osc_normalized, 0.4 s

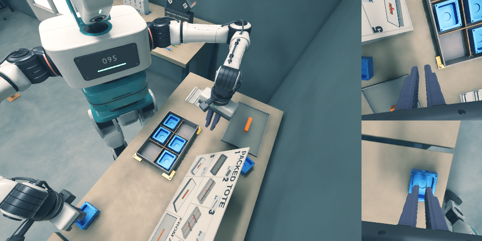R 486 -288 954, 1 0 -100, -86 -51 -1, 13. L 431 272 1029, 0 0 -100, -92 -39 0, 13. Base. Camera 694 -44 1629, -47 30 -83, 48 87 4

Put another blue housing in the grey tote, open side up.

[-0.005, 0.002, -0.205, 0.000, 0.000, 0.000, 0.80, 0.000, 0.000, 0.000, 0.000, 0.000, 0.000, 0.79, 0.000, 0.000, 0.000]
